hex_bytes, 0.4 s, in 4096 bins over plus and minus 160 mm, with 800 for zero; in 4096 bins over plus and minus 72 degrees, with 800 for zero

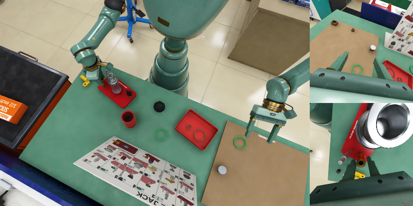R -261 769 429, 7 100 -3, 5 -3 -100, 33. L 416 689 129, -21 62 -76, -96 0 27, 76. Base. Camera 853, 1 93 37, 100 -1 0

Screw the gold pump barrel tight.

8008087F88007FF804FF98008008008008008004E5800800800
